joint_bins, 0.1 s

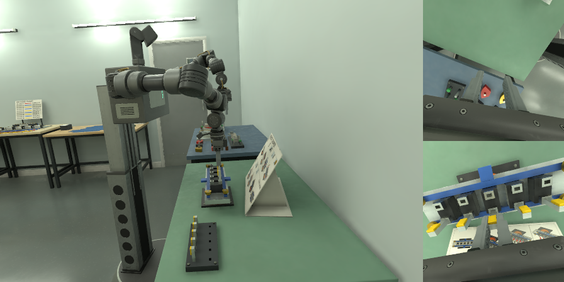R joints 91 22 -115 106 -66 -5 -18, 473 -170 180, 0 0 -100, -18 98 0, 13. L joints 121 38 -119 123 -70 15 -78, 451 269 361, 0 0 -100, -93 -36 0, 36. Torso joints 881. Base. Camera 645 -1278 552, -17 96 -23, 98 16 -6

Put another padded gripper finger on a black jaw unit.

127 128 128 127 128 127 127 0 128 128 128 128 128 128 128 84 128 128 128 128
